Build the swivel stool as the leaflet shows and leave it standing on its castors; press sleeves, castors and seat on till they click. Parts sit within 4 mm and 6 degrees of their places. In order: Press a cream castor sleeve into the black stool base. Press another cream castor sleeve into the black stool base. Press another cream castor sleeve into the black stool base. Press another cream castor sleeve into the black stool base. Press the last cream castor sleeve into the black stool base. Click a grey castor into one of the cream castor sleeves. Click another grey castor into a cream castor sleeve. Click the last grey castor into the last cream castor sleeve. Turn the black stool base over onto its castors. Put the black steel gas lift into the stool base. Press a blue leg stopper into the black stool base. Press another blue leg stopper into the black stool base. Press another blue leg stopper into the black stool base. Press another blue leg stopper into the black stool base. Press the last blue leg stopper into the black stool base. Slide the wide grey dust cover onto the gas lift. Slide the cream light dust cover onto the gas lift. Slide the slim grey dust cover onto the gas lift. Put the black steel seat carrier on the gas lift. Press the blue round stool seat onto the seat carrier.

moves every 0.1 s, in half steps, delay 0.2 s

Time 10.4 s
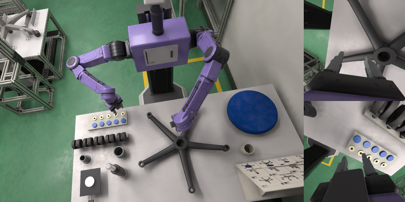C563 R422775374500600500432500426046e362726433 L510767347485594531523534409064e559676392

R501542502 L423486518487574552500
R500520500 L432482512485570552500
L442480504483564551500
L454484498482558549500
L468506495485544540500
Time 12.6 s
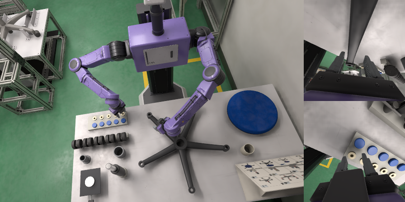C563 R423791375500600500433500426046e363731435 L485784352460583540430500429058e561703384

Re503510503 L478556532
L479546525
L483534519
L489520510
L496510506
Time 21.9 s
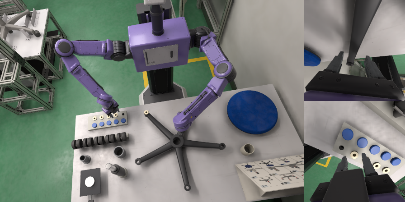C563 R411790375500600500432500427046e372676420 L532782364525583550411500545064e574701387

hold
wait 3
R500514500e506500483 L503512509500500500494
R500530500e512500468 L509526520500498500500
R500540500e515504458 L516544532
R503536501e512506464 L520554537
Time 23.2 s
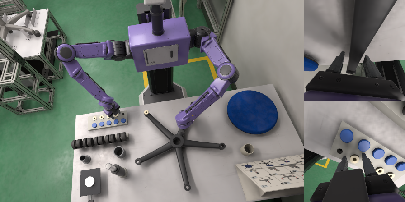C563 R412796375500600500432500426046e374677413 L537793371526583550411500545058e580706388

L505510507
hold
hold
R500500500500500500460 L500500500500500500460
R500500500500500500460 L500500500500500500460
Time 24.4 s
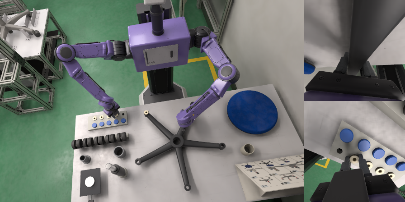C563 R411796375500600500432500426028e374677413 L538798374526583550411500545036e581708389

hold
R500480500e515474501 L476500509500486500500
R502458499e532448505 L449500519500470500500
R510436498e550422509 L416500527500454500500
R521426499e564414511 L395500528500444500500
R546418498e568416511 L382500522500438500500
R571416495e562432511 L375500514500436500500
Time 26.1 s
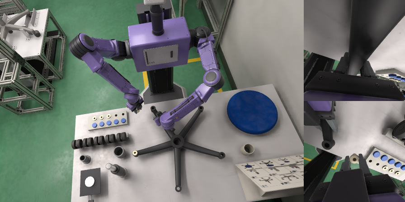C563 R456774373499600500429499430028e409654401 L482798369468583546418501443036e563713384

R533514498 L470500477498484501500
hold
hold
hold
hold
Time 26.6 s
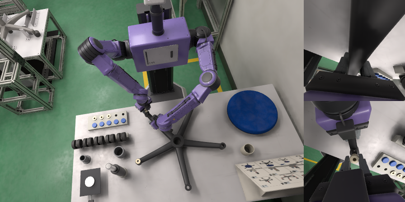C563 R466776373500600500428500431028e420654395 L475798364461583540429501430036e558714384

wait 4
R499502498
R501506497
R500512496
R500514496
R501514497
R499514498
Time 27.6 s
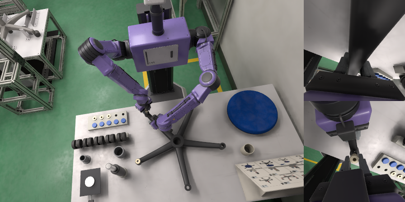C563 R466777372501600500428500431028e420655394 L475798364461583540429500430036e558714384

R500514500
R500516500
R500516500
R500516500
R500514500
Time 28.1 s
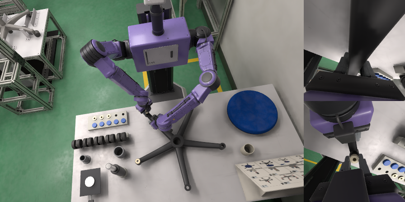C563 R466780372500600500428500431028e423656392 L475798364461583540428500430036e557714384

R500514500
R500512500e505508490
R500510500 L500498500
L500494500
R499506498 L500492500
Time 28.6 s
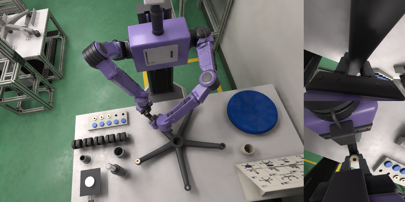C563 R466783372500600500428500431028e425657391 L475798364461583540428500430036e557714384

R501506497
L500492500
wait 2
R501504497 L500494500
R501502497500500500518 L500496500
L500498500
hold
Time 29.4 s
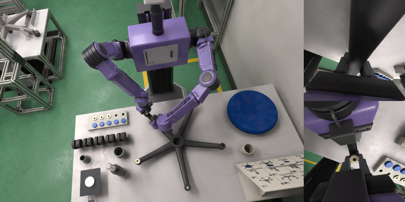C563 R466783372500600500428500431028e424658390 L475798364461583540428500430036e557714384

L500500500
R498496501 L500498500500502500528
R492478501
R479464501 L502496499
R441470501 L509482490
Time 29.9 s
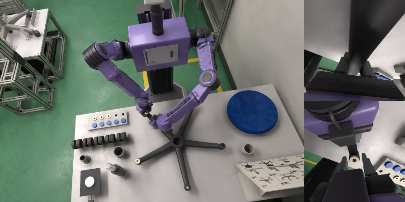C563 R466784372500600500428500431046e425658390 L475798364461583540428500430042e558714384

R403490504500498500500e415494536 L518460480
R372510505501496502500e402504536 L531436469
R359522505e399512539 L541422466500506500500
R360526507501496502500 L556418473500522500500
R366526507500496500500 L571420485500540500500
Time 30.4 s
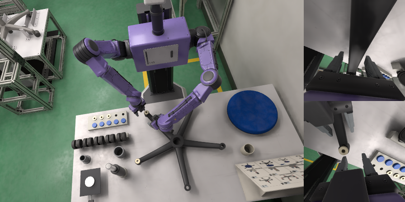C563 R454780372501600500428500430046e412656396 L477792361461583541428500431064e559711384

R372524506 L583430499500556500500
R376522505499496503500e426520548 L590442507500564500500
R380522504499496503500 L588460512502564499500
R382520503 L585476511502558499500e518494504
R386520504501496502500e463512537 L588490512502554499500e523500504
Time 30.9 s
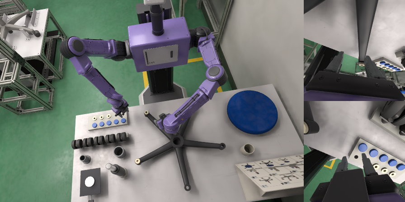C563 R424785373501600500431501428046e390661408 L493776359475583550410499456064e566703385

R393520503e483502523 L591498511502554499500e527502505
R411516503e501494508 L591502511502552499500
R434510501e508492499 L587504511500552500500
R461504499 L587512511500556500500
R481502501 L591524509500562500500
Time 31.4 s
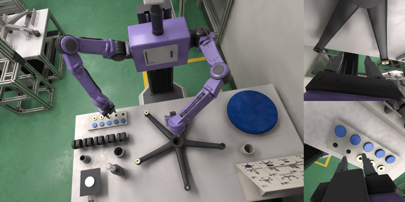C563 R403789374501600500432501427046e385662413 L511774361496583556400500493064e571702386

L591536509502564499500
L584544508501562497500
L566540506499552498500
L546530504500540500500
L526516501
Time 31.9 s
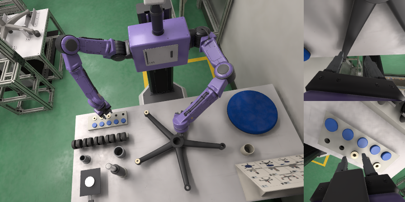C563 R399790374500600500432500427046e385662413 L527779362517583553405499531064e575704387

L513508500500510500500
hold
hold
hold
hold
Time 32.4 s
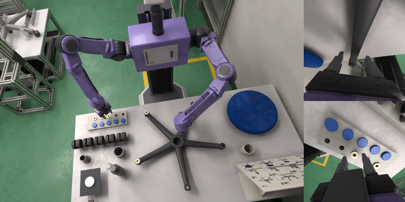C563 R399790373500600500432500427046e385662413 L533783363526583549412500547064e577706387

hold
R500514500e513502478 L504512511500500500494
R500528500e522506460 L509526524500498500500
R500538500 L516544537
R502536499e512510468 L519552540500496500500e532532512
R502524499e507512474 L519554540
L516552537
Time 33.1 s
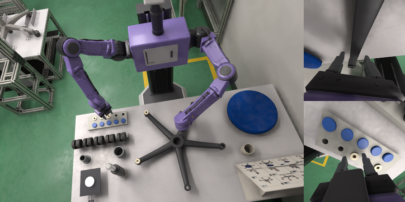C563 R399793374500600500432500427046e388662408 L534786366526583549412500547058e579707388

R501504502 L514544531
L511536524
L507522514
R500500500
hold
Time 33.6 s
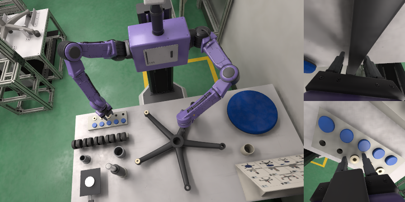C563 R399796374500600500432500427046e389664405 L538796373525583550411500545058e584713390

hold
R500500500500498500460 L500500500500500500460
R500500500500500500460 L502500499500500500460
R500500500500500500460 L502500499500500500460
R500500500500500500490 L500500500500500500490
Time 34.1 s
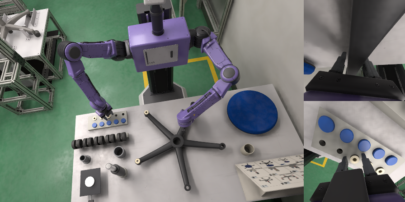C563 R399796374500600500432500426028e389664405 L538798374525583550411500545036e585714390

R500500500500500500490 L500500500500500500490
R500500500500500500490 L500500500500500500490
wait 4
R500478500 L476500509500486500500
R502456499 L449500519500470500500
R511434500 L416500527500452500500e480508492
R523426500 L395500528500444500500e470512488
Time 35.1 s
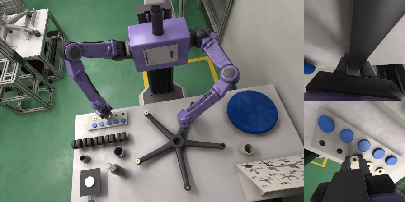C563 R399796374500600500432500426028e389664405 L538798374525583550410500545036e584714390

R551422500e542444540 L380500523500438500500e465514487
R578422499e556444531 L375500514500436500500e461514487
R604432498e567446509 L375500501500438500500e457514488
R621448498500502500500e567460497 L375500491500438500500e455514487
R629470497 L375500478500436500500
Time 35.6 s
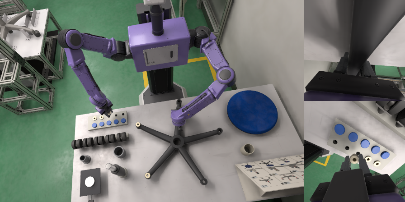C563 R406781373500600500432500427028e393654415 L517798379504583556400500506036e579715388

R633486498501504497500 L378500468500436500500
R638496498501504497500 L384500457498438501500
R640500498501504497500e577496455 L395500451498442501500
R640500499499504498500e580500458 L409500450498450501500
R639500500501504497500 L425500453499458503500
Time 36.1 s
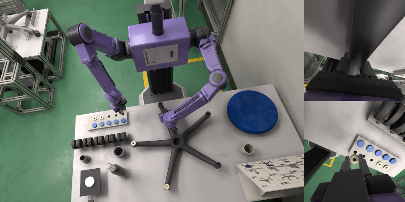C563 R431774373499600500431499428028e409647411 L492798375478583552408501460036e569718386

R632500498501506497500 L442500459499466503500
R619502499 L455500465499474503500
R594508500 L471500479498484501500
R565514502
R537514501
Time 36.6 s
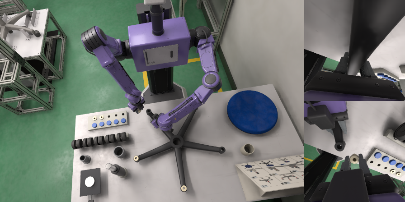C563 R458774372499600500428499430028e427648403 L477798365463583542426501433036e561719385

hold
L498500501
R500500500
hold
hold
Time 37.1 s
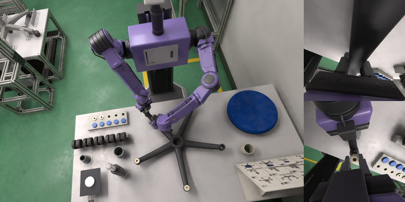C563 R466776373500600500428500431028e433649400 L475798364462583540429501430036e560719384

hold
hold
hold
R500502500
R502506499
R501512497
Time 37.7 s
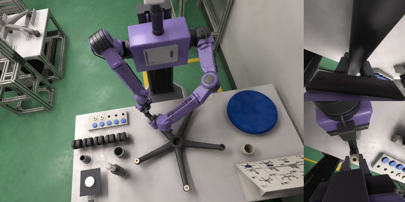C563 R466776373500600500428500431028e433649400 L475798364462583540428501431036e560719384

R501514497
R501516497
R500514500
R500514500
R500514500
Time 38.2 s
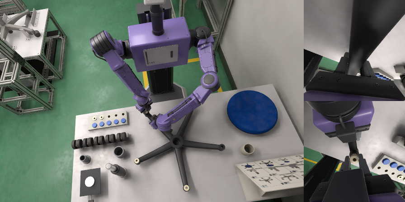C563 R466778372500600500428500431028e435650399 L475798364462583540428501431036e560719384

R500514500
R500514500
R500514500
R500516500
R500514500
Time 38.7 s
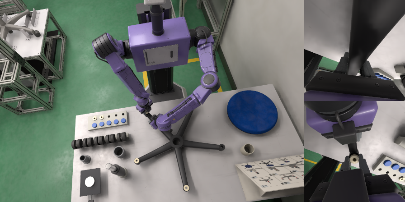C563 R466781372500600500428500431028e437652397 L475798364462583540428501431036e560719384

R500510500 L500498500
R502506499 L500494500
R502506499 L500492500
R501508497
L500492500
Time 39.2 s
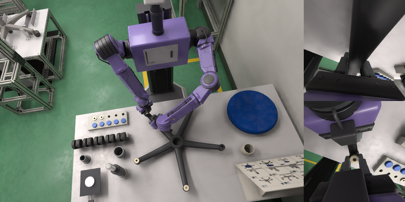C563 R466783372500600500428500431028e438653396 L475798364462583541428501431036e560719384

hold
hold
R501504497 L500494500
R501502497498502501518 L500498500
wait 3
R498496501 L500500500499500503528
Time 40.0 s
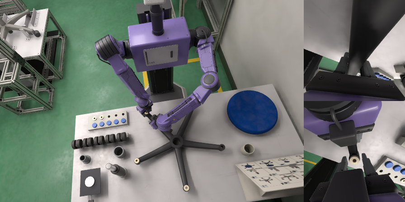C563 R467784372500600500428500431046e439653395 L475798364462583541428501431036e560719384

R492478501
R477464502 L501498497
R441468501500498500500 L507482491500500500500e509496501
R400488501 L517460483e515484499
R370508499502496499500 L529436470500502500500e525474499
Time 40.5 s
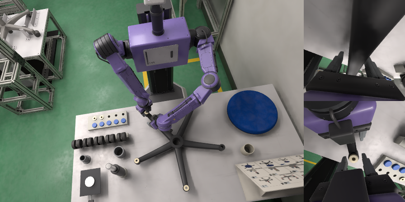C563 R466781372500600500428499431046e437651397 L475798364461583540428500431064e560719384

R355518500502496499500 L541422466500506500500
R352522503500496500500 L554416472500522500500
R354520503 L569418485500538500500
R362520502499496503500 L581428500502556499500
R370520501e411518520 L592440507502566499500
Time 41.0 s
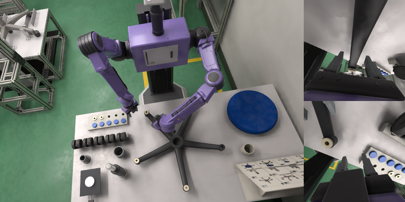C563 R441781372501600500429501429046e418651401 L481786359463583541426500433064e565714384

R376520499501496502500e415522523 L603460513502572499500
R377518501e415524529 L612478516502574499500
R379518500e421526535 L621492517502574499500
R379516502499498503500 L626498518502574499500
R383516500499496503500 L623510515499574498500
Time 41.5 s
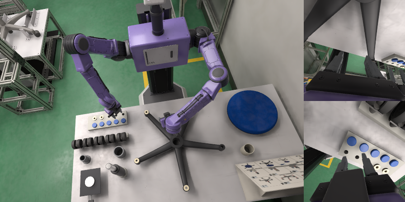C563 R415786372501600500431501428046e400655406 L499774360483583553404500471064e569708385

R389516498e454524525 L616524513499574498500e535510508
R410514499e476516509 L600536510501572497500e528522507
R432510500e493508498 L586544507502566499500
R460506500e500502496 L567540503502554499500
L548532504502540499500
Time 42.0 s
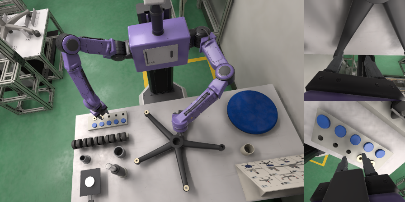C563 R392789372501600500432501427046e387661413 L523777363512583554402500522064e577708387

L529518502499524498500
hold
hold
hold
hold
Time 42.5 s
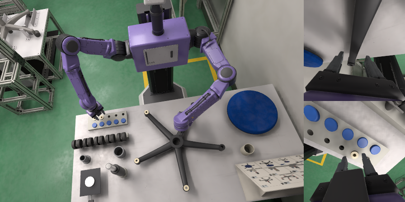C563 R387790372500600500432500427046e387661412 L533782363526583549412500547064e579712388

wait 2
R500512500 L507520514500500500494
R501526497502498499500 L516542526
R502534499 L523562540
R502534499 L524568542
R500522500 L521562539
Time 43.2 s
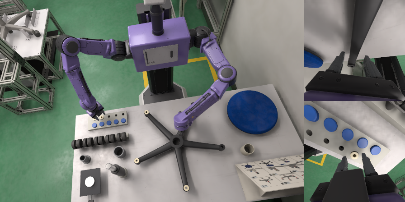C563 R387791372500600500432500426046e387662411 L534785365527583549412501548058e581713389

R500512500 L516552532
L511532519
hold
L503504503500498500500
hold
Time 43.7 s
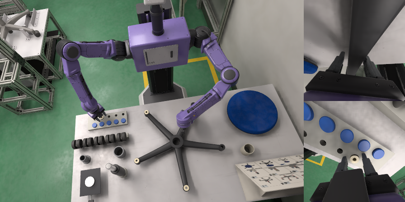C563 R387796372500600501433501426046e386665407 L538797372527583549412500548058e586719391

R500500500500500500460 L500500500500498500460
R500500500500500500460 L500500500500500500460
R500500500500500500469 L500500500500500500460
L500500500500500500490
L500500500500500500490
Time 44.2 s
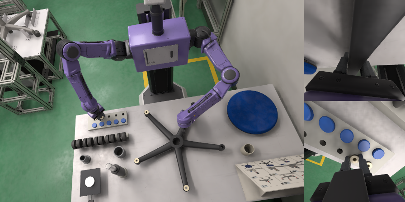C563 R387796372500600501433501426028e386665407 L538798372526583549412500547036e586720392

L500500500500500500490
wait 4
R500478500 L474500512500486500500
R503456501 L446500522500470500500e488508496
R511434500 L411500531500452500500e478508491
R529428502500500500500e537446536 L390500532500442500500e473514491
R556424501 L377500524501436502500e463514486
R584426501 L371500515501436502500e461512487
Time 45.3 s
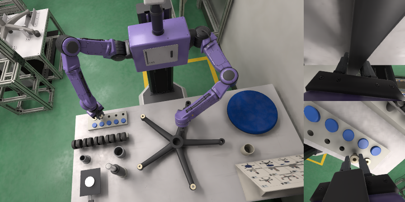C563 R388789372500600500433500426028e387661411 L529798376517583553405501530036e585720391

R607434501 L371500503501434502500e459512487
R621448500500502500500 L371500492501434502500e455518489
R629468502 L373500479498434501500e453518489
R635484502502504499500 L376500469498436501500
R637494503501504497500 L389500460498440501500
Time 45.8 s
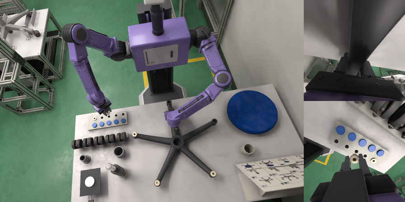C563 R406775372499600500432499426028e400650416 L503798378490583555402501481036e577723388

R639498502 L403500457499446503500
R639500502499504498500 L420500455499454503500
R639500502499504498500e574498470 L431500457499460503500
R640500504e573500473 L443500461498466501500
R639500502500504496500e573504478 L453500466498472501500
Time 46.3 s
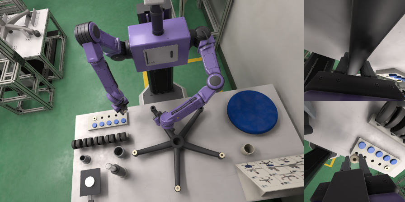C563 R434774372499600500430499428028e417645410 L482798369469583546418501443036e567725386

R631500503e574506481 L468500478
R621500500501504497500e571508485
R594506502
R566514501
R535514502 L500500500
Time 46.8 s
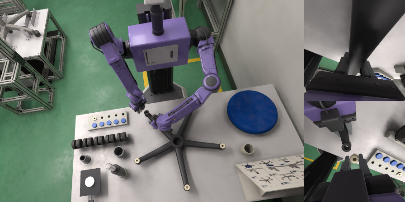C563 R460774373499600500428499430028e434646406 L475798364462583540428501430036e562725386

hold
hold
R502500499499500498500
hold
hold
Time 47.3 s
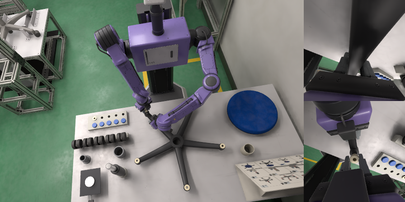C563 R466775373500600501428500430028e440647404 L475798364462583540428501431036e562725386

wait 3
R500502500
R502506499
R501512497
R503514497
R501516497
R502514499
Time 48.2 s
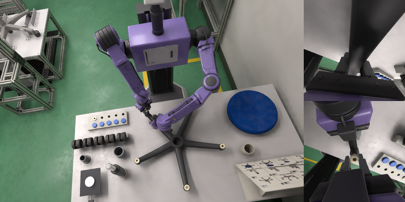C563 R466776373500600500428500430028e440648403 L475798364462583540428501431036e562725386

R500514500
R500514500
R500514500
R500516500
R500514500
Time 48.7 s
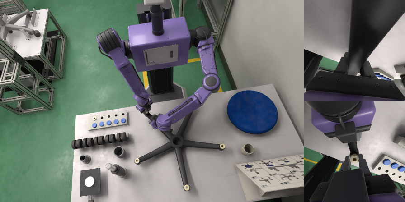C563 R467779372500600500428500430028e442649401 L475798364462583540428501431036e562725386

R501514502
R500512500 L500498500
L500496500
R500506500 L500494500
hold
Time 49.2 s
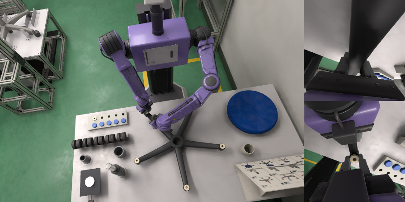C563 R467782372500600500428500430028e444651399 L475798364462583540428501431036e562725386

L499492498
hold
hold
R500502500 L499496498
R501500502500500500518 L500500500
R501498502
